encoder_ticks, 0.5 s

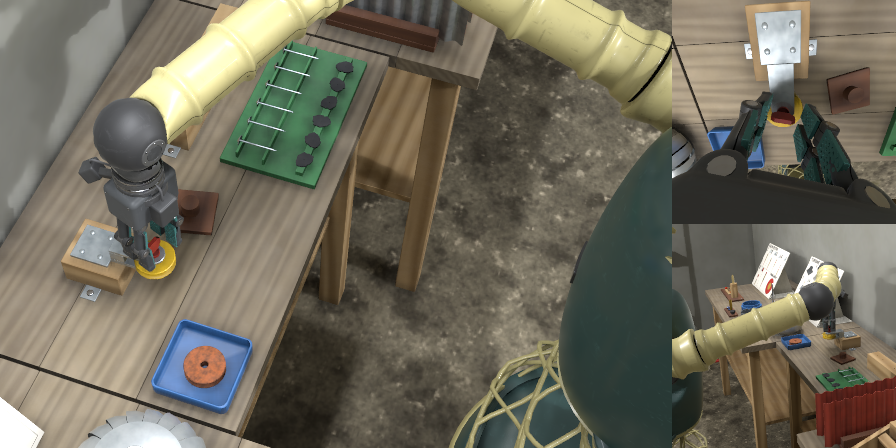R joints 106 3 81 78 108 86 -94, 744 233 109, 0 0 -100, -22 -97 0, 40. Torso joints 456. Camera 239 833 1277, 21 -52 -83, -91 -42 4
3259,2086,2969,2941,3273,3023,980,40,456

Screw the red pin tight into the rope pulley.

3213,2090,3031,2938,3217,3070,308,40,456
